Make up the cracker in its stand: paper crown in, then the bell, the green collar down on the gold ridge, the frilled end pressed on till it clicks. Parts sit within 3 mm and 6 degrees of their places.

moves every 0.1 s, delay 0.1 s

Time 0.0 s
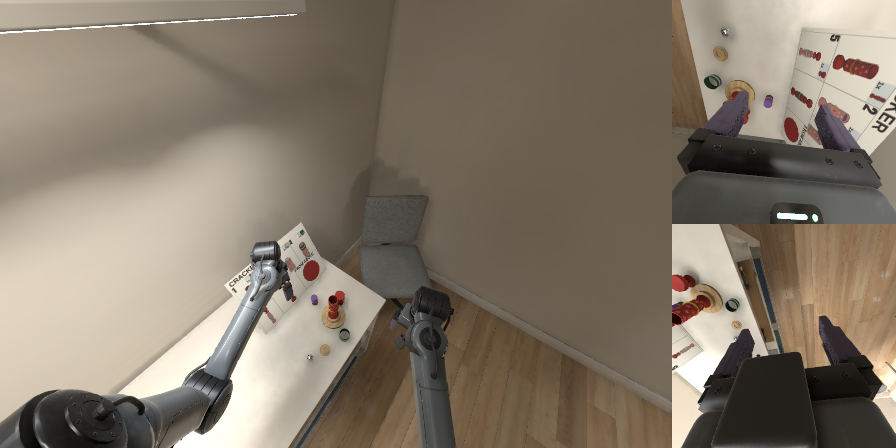C545 R555681310500600500579500439094e540641222 L447690353500600500421500562094e427656269

hold
B505500500
B518500500
B533500501
B545500501
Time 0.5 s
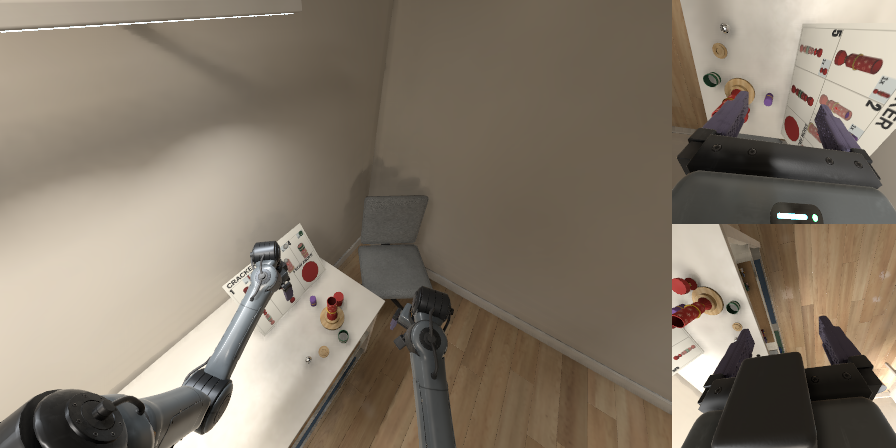C546 R559684308500600500579500439094e544643219 L452693351500600500421500562094e430658266

B549500500
B545500500
B534500501
B517500501
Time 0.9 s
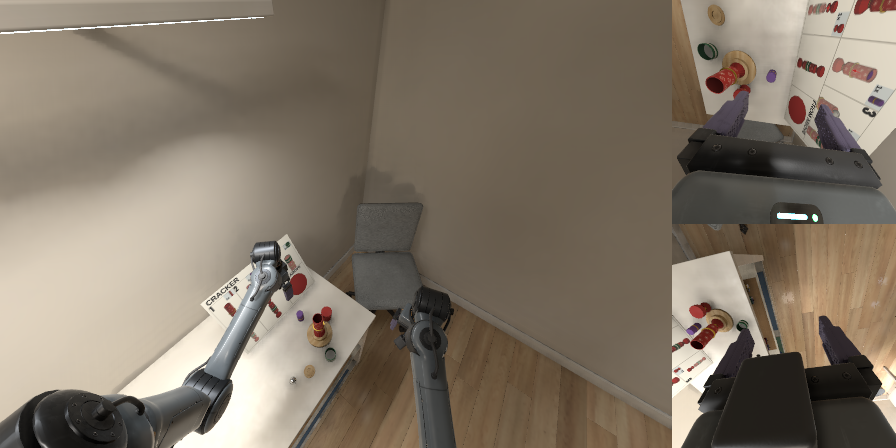C545 R556681306500600500579500439094e540641216 L449691349500600500422500562094e427656263

hold
hold
hold
hold
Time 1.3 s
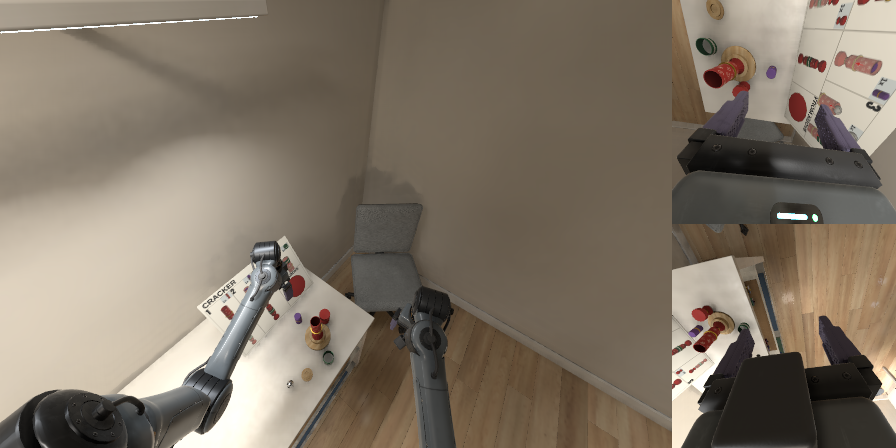C546 R555680309500600500579500439094e540640221 L448690352500600500422500562094e427655268

hold
hold
L501501500500503500500
L502503500500506500497
L502505499500510500500
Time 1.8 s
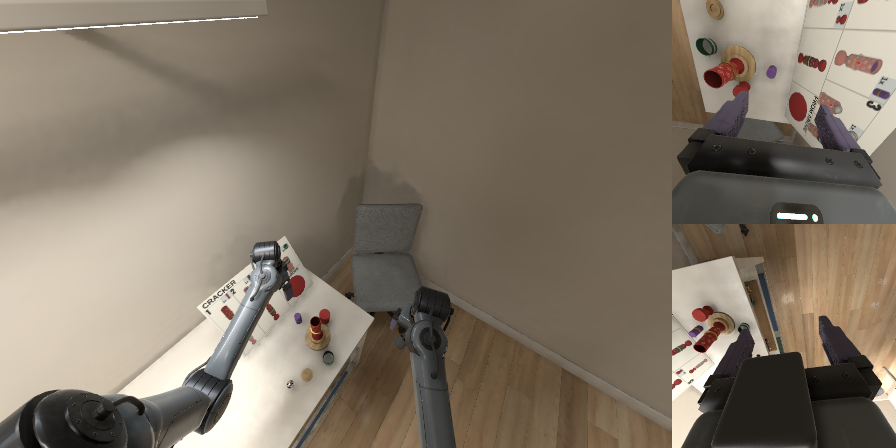C545 R555680309500600500579500439094e540640221 L448690352500600500423500564094e427655268

L502506499500512500494
L502508499500514500500
L503508499500516500492
L504508499500517500500
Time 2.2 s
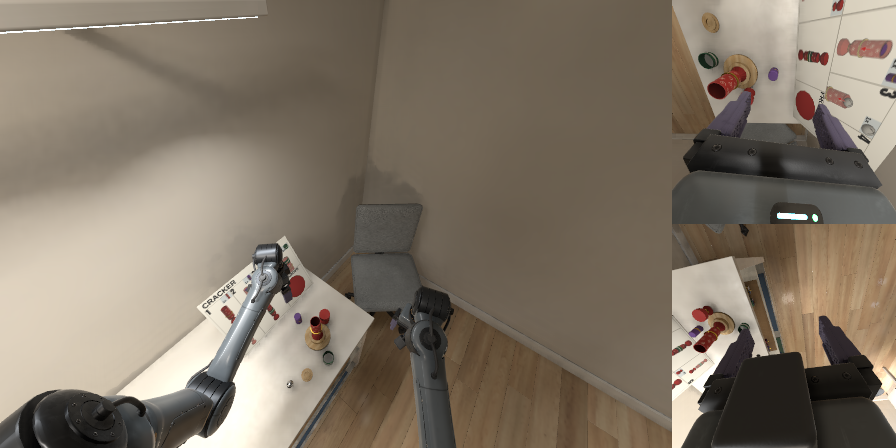C545 R555680309500600500579500439094e540640221 L449693352500600500436500576088e429656266

L504508499500517500500
L503508499500516500500
L503509499500516500495
L503509499500516500500
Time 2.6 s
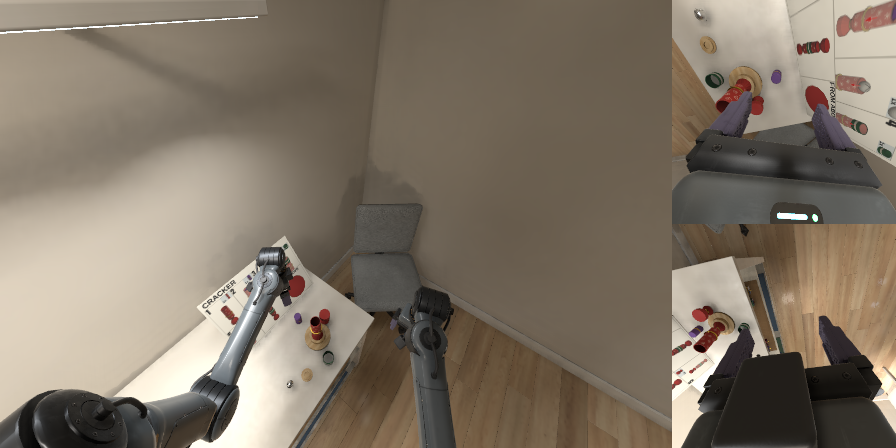C545 R555680309500600500579500439094e540640221 L451696351500600500457501590085e432656265

L504508499500517500497
L504508500500517500500
L504509500500516500497
L503509499500516500500
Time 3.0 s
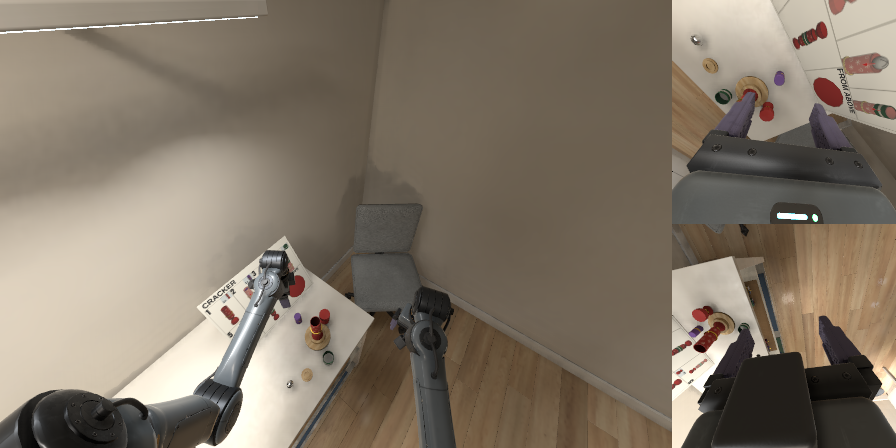C545 R555680309500600500579500439094e540640221 L452700351500600499482501598077e434657264

L502508499500516500500
L503507499500516500500
L504507499501517500495
L504508499500517499500
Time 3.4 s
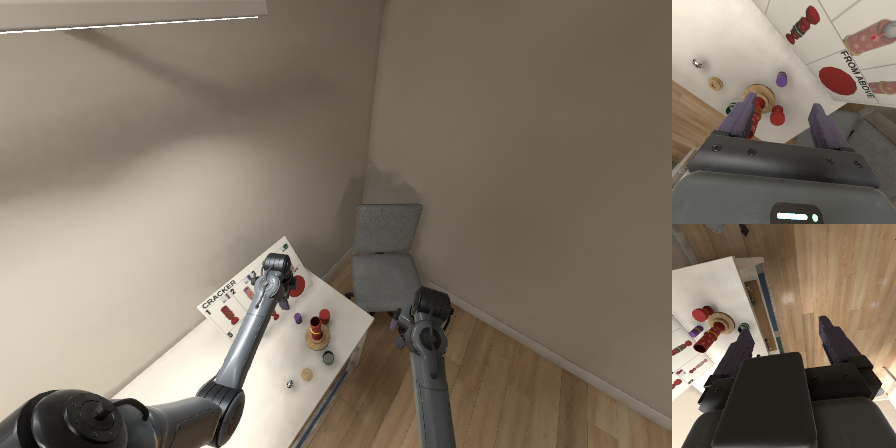C545 R555680309500600500579500439094e540640221 L454704351500600499508501600074e436657263

L504509499500516500497
L504507500500516500500
L503507499500516500500
L503508499500516500500
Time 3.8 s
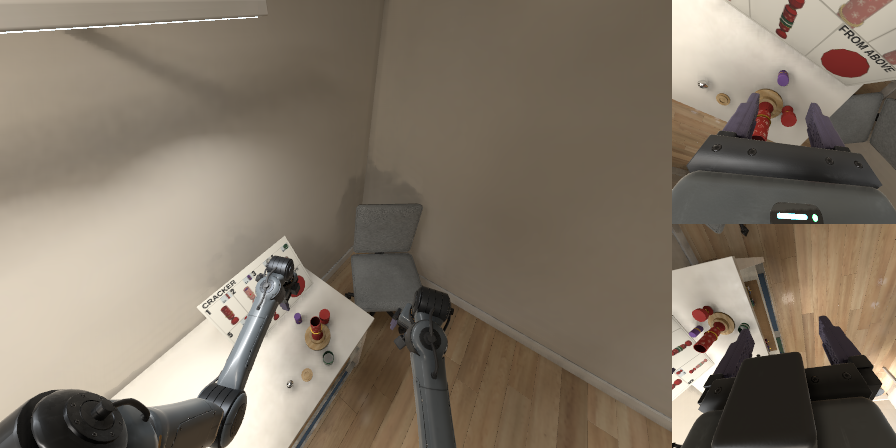C545 R555680309500600500579500439094e540640221 L456707350500600499533501594066e437657262

L504509498500516500496
L503507499500514500500
L502506499500512500500
L502504500500509500500
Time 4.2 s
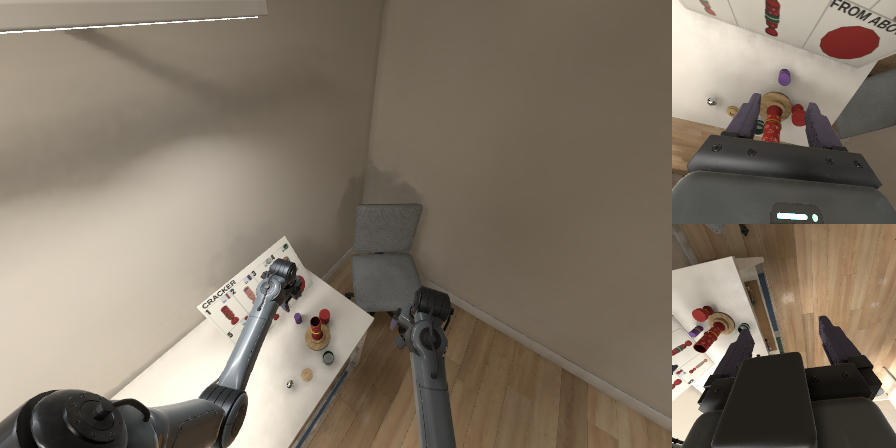C545 R555680309500600500579500439094e540640221 L457711350500600499554501584062e437657262

L502503500500506499500
hold
L501500500500501500500
hold
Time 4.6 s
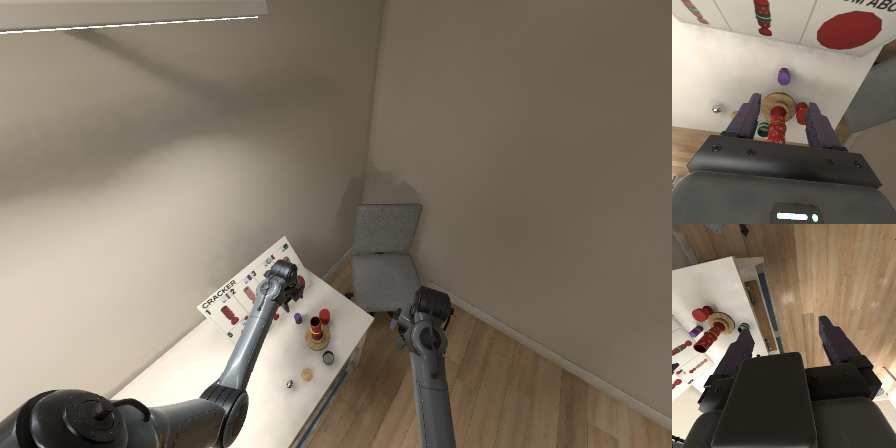C545 R555680309500600500579500439094e540640221 L458712350500600499562500578062e438657262

L500500500
hold
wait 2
L499500499
hold
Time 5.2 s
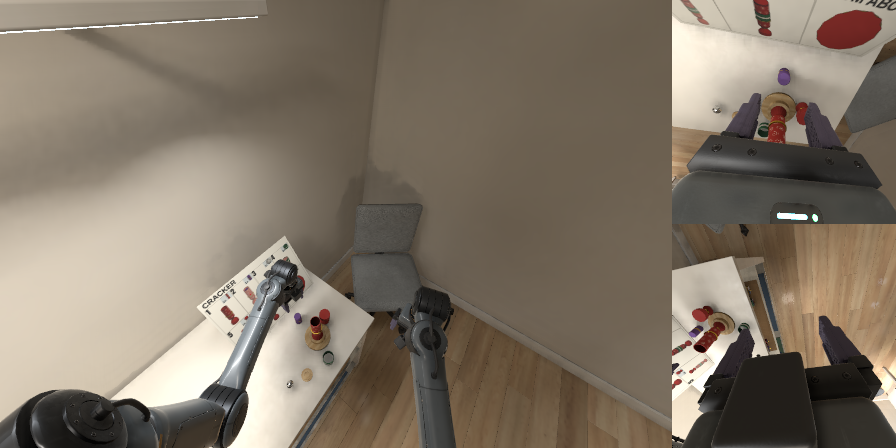C545 R555680309500600500579500439094e540640221 L458712350500600499563501578062e438657262

hold
hold
L500507501500500500497
L500514500500500500496
L499521499
